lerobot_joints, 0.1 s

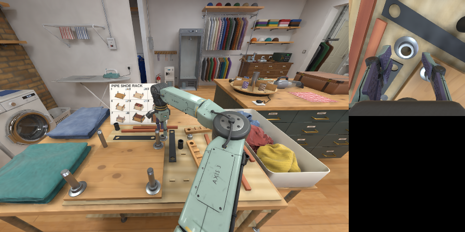R joints 56 109 -90 83 -72 93 -75, 780 -131 75, 0 0 -100, -98 -20 0, 55. Torso joints 618. Base. Camera 241 -28 510, 81 -26 -52, -31 -95 0
{"j1.pos": 56.1, "j2.pos": 108.7, "j3.pos": -89.5, "j4.pos": 82.6, "j5.pos": -71.7, "j6.pos": 92.9, "j7.pos": -74.7, "grip.pos": 46, "t1.pos": 618.3, "forward.pos": 0.0, "left.pos": 0.0, "turn_left.pos": 0.0}

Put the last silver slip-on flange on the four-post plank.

{"j1.pos": 55.9, "j2.pos": 107.6, "j3.pos": -90.4, "j4.pos": 82.9, "j5.pos": -72.6, "j6.pos": 91.9, "j7.pos": -74.5, "grip.pos": 46, "t1.pos": 618.3, "forward.pos": 0.0, "left.pos": 0.0, "turn_left.pos": 0.0}
